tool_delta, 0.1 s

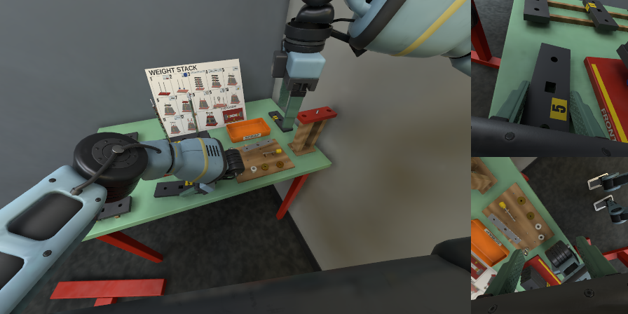R 113 198 312, 0 100 0, -7 0 -100, 74. L -185 503 299, -84 54 -9, -11 0 99, 56. Base. Head -7 49. Camera 519, 0 75 66, 100 0 0

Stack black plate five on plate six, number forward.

R500501500500500500500 L521502486495498502490 B500500500
